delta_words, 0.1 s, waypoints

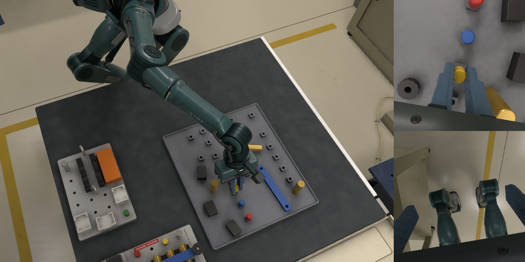R -601 806 889, 0 100 0, -63 0 77, 110. L 155 986 392, 11 97 -24, -92 1 -40, 14. Base. Camera 1034, 4 86 51, 100 -4 0

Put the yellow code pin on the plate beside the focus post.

R right 0 L up 30 tipaway 0 close 14 B500500500
